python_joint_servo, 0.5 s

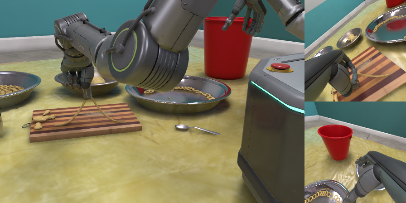R joints 28 -1 105 -33 -108 84, 673 -282 280, 40 13 -91, 10 -99 -10, 114, tips 18 -13 147, 25 124 148, 5 125 149, -15 125 145, -33 123 122. L joints 23 19 75 35 -64 -21, 695 323 91, -1 -6 -100, -93 36 -1, 0, tips 21 -47 128, 23 -62 130, 8 -53 79, -12 -49 70, -26 -48 64. Torso joints 130. Camera -161 684 386, 78 -54 -31, -57 -82 1
right.servo_j([0.489, -0.013, 1.837, -0.583, -1.882, 1.474])
right.gripper.move(0.114)
right.move_thumb(0.018, -0.013, 0.147)
right.move_index(0.025, 0.124, 0.148)
right.move_middle(0.005, 0.125, 0.149)
right.move_ring(-0.015, 0.125, 0.145)
right.move_little(-0.033, 0.123, 0.122)
left.servo_j([0.394, 0.333, 1.315, 0.606, -1.110, -0.358])
left.gripper.move(0.000)
left.move_thumb(0.021, -0.047, 0.128)
left.move_index(0.023, -0.062, 0.130)
left.move_middle(0.008, -0.053, 0.079)
left.move_ring(-0.012, -0.049, 0.070)
left.move_little(-0.026, -0.048, 0.064)
torso.move(0.130)

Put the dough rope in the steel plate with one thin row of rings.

left.servo_j([0.394, 0.332, 1.457, 0.758, -1.100, -0.194])
left.move_thumb(0.021, -0.051, 0.127)
left.move_index(0.023, -0.058, 0.128)
left.move_ring(-0.012, -0.050, 0.071)
